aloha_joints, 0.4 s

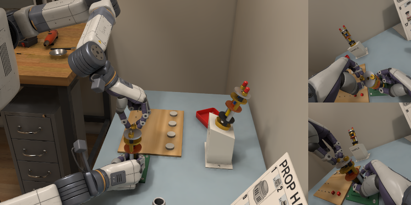R joints 21 50 -40 106 95 -16 26, 539 -107 864, 5 93 -36, 99 -1 12, 8, tips 22 30 124, 17 63 125, 6 43 72, -10 40 64, -21 39 58. L joints 106 1 -102 92 69 -89 110, 539 -82 967, 2 -1 -100, -95 -31 -2, 16, tips 15 -32 124, 23 -62 125, 6 -62 125, -10 -40 66, -22 -39 59. Torso joints 631. Base. Camera 677 -841 1475, -9 86 -50, 99 11 1
[1.846, 0.026, -1.786, 1.606, 1.206, -1.555, 1.913, 0.16, 0.015, -0.032, 0.124, 0.023, -0.062, 0.125, 0.006, -0.062, 0.125, -0.010, -0.040, 0.066, -0.022, -0.039, 0.059, 0.368, 0.870, -0.702, 1.852, 1.653, -0.283, 0.462, 0.08, 0.022, 0.030, 0.124, 0.017, 0.063, 0.125, 0.006, 0.043, 0.072, -0.010, 0.040, 0.064, -0.021, 0.039, 0.058, 0.631, 0.000, 0.000, 0.000]

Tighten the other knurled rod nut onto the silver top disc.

[1.739, -0.093, -1.693, 1.403, 1.217, -1.849, 2.152, 0.06, 0.015, -0.036, 0.124, 0.023, -0.056, 0.125, 0.006, -0.054, 0.125, -0.010, -0.041, 0.066, -0.021, -0.039, 0.059, 0.368, 0.863, -0.716, 1.834, 1.644, -0.293, 0.462, 0.09, 0.015, 0.030, 0.124, 0.015, 0.063, 0.125, 0.006, 0.043, 0.072, -0.010, 0.040, 0.064, -0.021, 0.039, 0.058, 0.630, 0.000, 0.000, 0.000]
